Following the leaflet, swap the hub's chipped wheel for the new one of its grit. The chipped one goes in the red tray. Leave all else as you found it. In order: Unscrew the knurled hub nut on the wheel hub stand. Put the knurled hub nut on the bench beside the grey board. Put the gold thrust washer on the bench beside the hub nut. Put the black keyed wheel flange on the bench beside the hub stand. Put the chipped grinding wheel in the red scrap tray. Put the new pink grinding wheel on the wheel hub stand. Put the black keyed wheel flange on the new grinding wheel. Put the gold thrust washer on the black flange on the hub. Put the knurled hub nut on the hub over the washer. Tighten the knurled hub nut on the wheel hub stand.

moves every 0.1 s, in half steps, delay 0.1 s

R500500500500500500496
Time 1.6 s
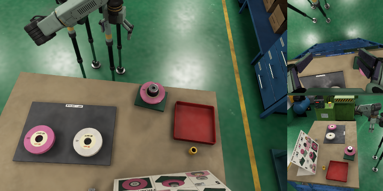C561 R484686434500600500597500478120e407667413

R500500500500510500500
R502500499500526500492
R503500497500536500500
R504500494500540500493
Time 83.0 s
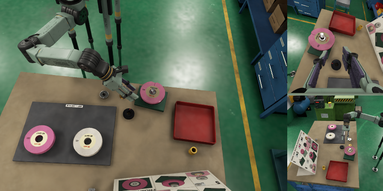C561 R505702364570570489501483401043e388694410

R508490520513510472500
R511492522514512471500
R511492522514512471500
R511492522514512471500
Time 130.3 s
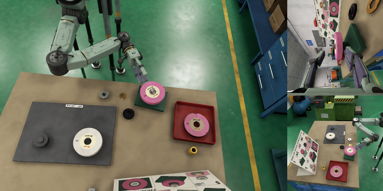C561 R518717398545517412492599515069e414705403

R485460484530502516500
R479472478531504514500
R472482472533504513500
R467492470531504514500
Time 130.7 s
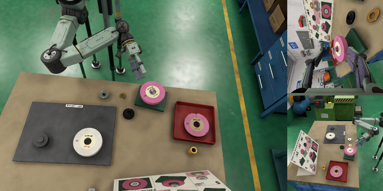C561 R514710394540541418482591537072e410703403

R467496470531504514500e478488504
R469496469531506514500e478474504
R469496469531506514500e477460507
R468496467532504516500e483466507
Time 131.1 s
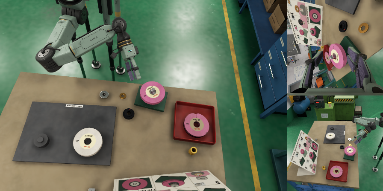C561 R508709388533562429475578557072e406698404

R469498469531504514500e481466507
R474498467531504514500e490460508
R477500464531506514500e500464506
R482504460531504514500e510468505
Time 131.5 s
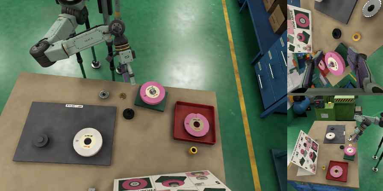C561 R501708381523580444470560574072e403691406

R486506458531504514500e510468505
R491506454533506513500e526476501
R499508453532506511500e540486497
R506514448532504511500e549482498
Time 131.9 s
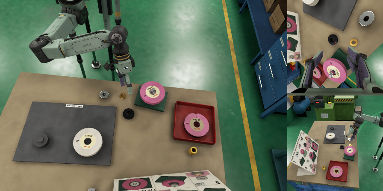C561 R499709372513593464468538587072e409686406

R508516448530504512500e556476502
R508514448530504512500e567484502
R507516452530504510500e574496501
R506522461527504509500
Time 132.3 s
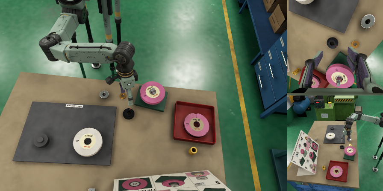C561 R500713361505599487469514594072e423683406

R505530468520504507500
R504534477510504505500
R502536482503502503500
R501536491
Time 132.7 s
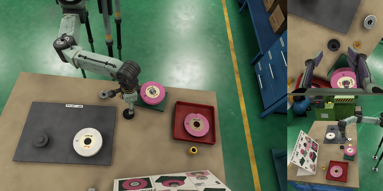C561 R501719355500600501471499596072e432686406

R500534496
R499530498
R499528498
R499524498
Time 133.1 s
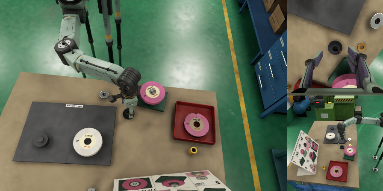C561 R501726354500600500471500596072e431690405

R502516499
R503510501
R500508500
hold
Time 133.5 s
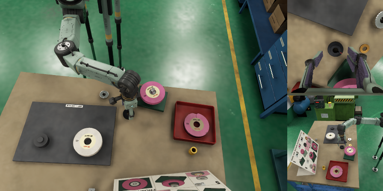C561 R502729354500600500471500596072e430691404

hold
hold
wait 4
R501504502
R501510502
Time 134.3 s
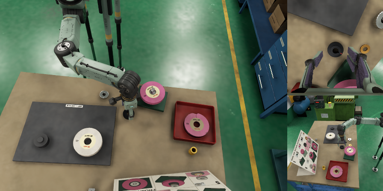C561 R501729354500600500471500596072e430691404

R500520500
R500526500e491506499
R500528500
R501524502
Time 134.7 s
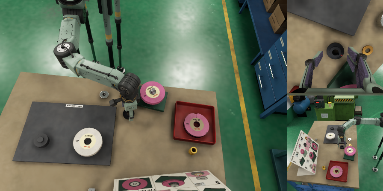C561 R502734354500600500471500596072e429693404

R501522502
R500518500
R500512500
R500506500
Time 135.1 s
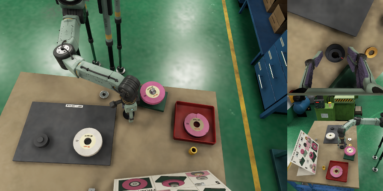C561 R502738354500600500471500596072e428695404

R500502500
R500500500500500500460
R500500500500500500460
R500500500500500500460
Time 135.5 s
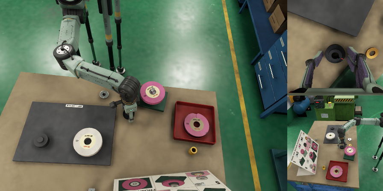C561 R502738354500600500471500596064e428695404

R500500500500500500460
R500500500500500500460
R500500500500500500490
R500500500500500500490
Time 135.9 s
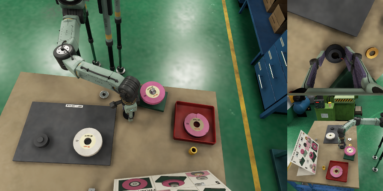C561 R502738354500600500471500596056e428695404

R500500500500500500490
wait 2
R500496500
R500488500
R500476500
R503466501500498500500
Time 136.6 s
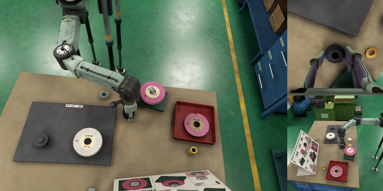C561 R501736354500600500471500596056e429694404

R503454501
R502444499500498500500
R500432500
R500430500500498500500e515460511
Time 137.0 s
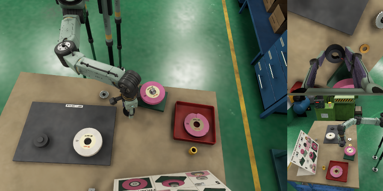C561 R502725354500600500469500595056e432689405

R501430502e518456512
R506432504500496500500
R515442511
R524454517
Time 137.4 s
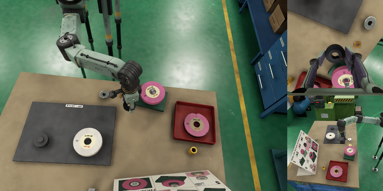C561 R503712355500600501467499594056e437681408

R533468524
R539478530
R544488536
R545492538
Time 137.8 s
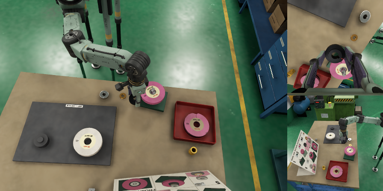C561 R511707361500600500467500594056e443679410

R544494536
R545494534
R542496531e525490514
R538496530e521492511
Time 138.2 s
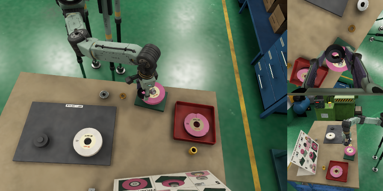C561 R520706369500600500467499594056e449678412

R532494528e519496510
R532496526
R528498523
R524500518
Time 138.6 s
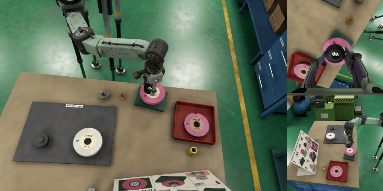C561 R527705374500600500467500594056e453677414

R518504514
R515508511
R509510507
R504510505
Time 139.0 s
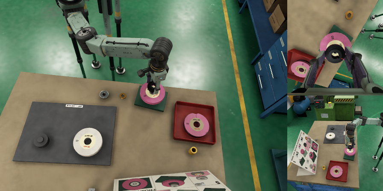C561 R530707376500600500467500594056e455678414

R501510504
R501510502
R500508500
R500506500
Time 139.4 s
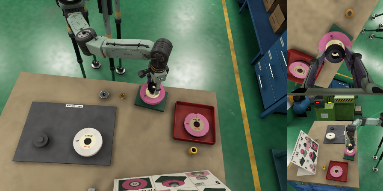C561 R530709377500600500467500594056e454680413

hold
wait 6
R500500500
R497502499
R497506499
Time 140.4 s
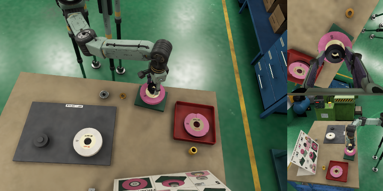C561 R531710377500600500467500594056e454680413

R500508500
R500508500
R500508500
R499508498500502500500
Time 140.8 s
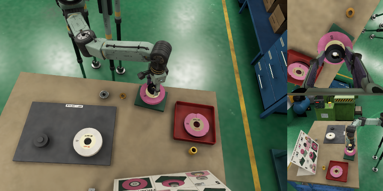C561 R530712377500600500467500594056e453682412

R500508500
R498510501
R498510501
R498510501
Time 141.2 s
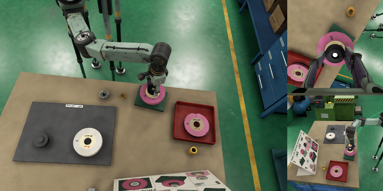C561 R530714377500600500468500595056e452683412

R498510501
R498510501
R500510500
R500510500
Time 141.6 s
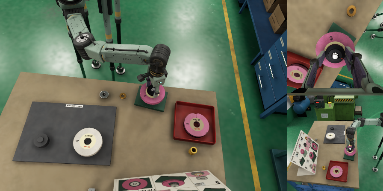C561 R530717377500600500468500595056e452684411

R500508500e494498500
R498506501
R500504500
hold
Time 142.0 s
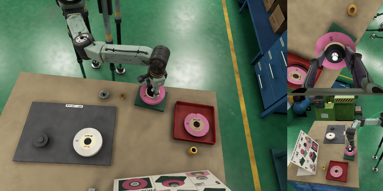C561 R530718377500600500468500595056e451684411

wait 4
R500502500
R500502500500500500515
R500502500500500500511
hold
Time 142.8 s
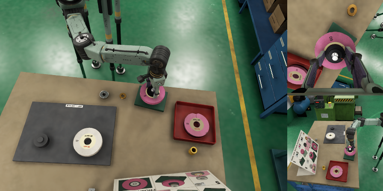C561 R530718377500600500468500595061e451684411

hold
hold
hold
R500494500
R500488500
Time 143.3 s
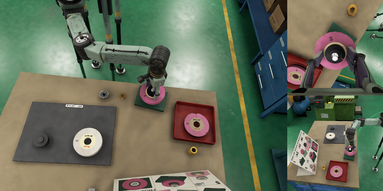C561 R530718377500600500468500595067e451684411

R500478500
R500470500
R500458500
R496450501500500500482
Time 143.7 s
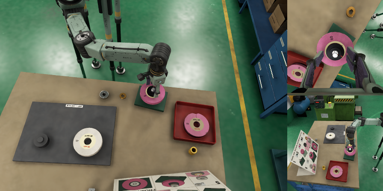C561 R530712376500600500468500595068e453681413

R486454503
R474464504
R454484503e449490485
R441502504500502500500e427498477
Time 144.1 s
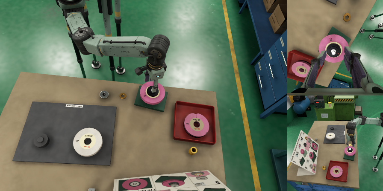C561 R525704377500600500468500595049e449677412

R431512505500502500500e414494478
R430514508e412492483
R428514509e417502485
R430516508503502501500e423508489
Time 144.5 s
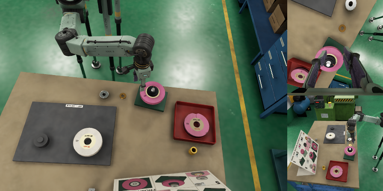C561 R510707379500600499469501595049e430677408

R436520508
R441522508
R451528506500502500500e440502500
R459536505e446492504
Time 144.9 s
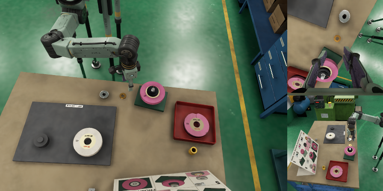C561 R499710380500600500470500595049e420679407

R472540505e462500502
R482544503e473514498
R490546502e485522495
R496544500e492522495
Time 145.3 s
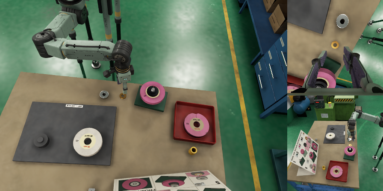C561 R494720381500600500471500596049e410681407

R499540498e496520495
R501536497e496518495
R502532499e496518495
R500528500e497512497
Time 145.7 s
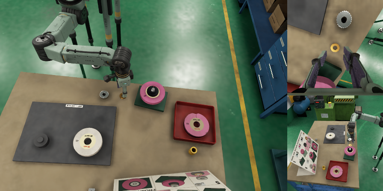C561 R494728381500600500471500596049e409685406

R500520500
R500516500
R498510501
R498508501
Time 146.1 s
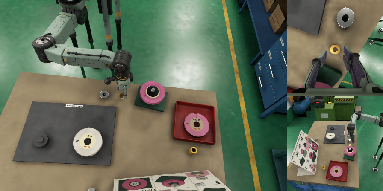C561 R494732381500600500471500596049e408686406

hold
R500502500
hold
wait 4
R500504500
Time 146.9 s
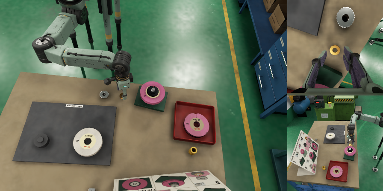C561 R493733381500600500471500596049e408687406

R500510500
R497518499
R497522499
R499522498
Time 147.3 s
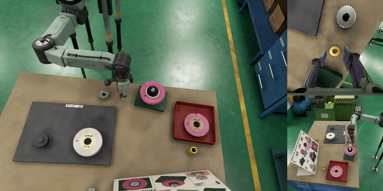C561 R493736381500600500471500596049e407688405

R499516498
R499510498
R499506498
hold
